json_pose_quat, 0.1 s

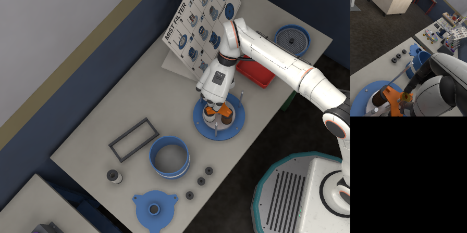R 575 -172 1016, 2 1 -100, 20 98 2, 8, tips 21 46 176, 23 86 178, 9 63 89, -15 60 79, -31 59 72. Camera 474 298 2308, 18 -27 -95, -95 -29 -9
{"arm": {"position": [0.575, -0.172, 1.016], "rotation": [0.010, 0.100, 0.995, 0.008], "gripper": 0.008, "thumb": [0.021, 0.046, 0.176], "index": [0.023, 0.086, 0.178], "middle": [0.009, 0.063, 0.089], "ring": [-0.015, 0.060, 0.079], "little": [-0.031, 0.059, 0.072]}}

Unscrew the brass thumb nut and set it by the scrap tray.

{"arm": {"position": [0.574, -0.172, 1.025], "gripper": 0.000, "thumb": [0.022, 0.058, 0.173], "index": [0.025, 0.072, 0.174], "middle": [0.009, 0.064, 0.089], "ring": [-0.014, 0.060, 0.079], "little": [-0.030, 0.059, 0.073]}}
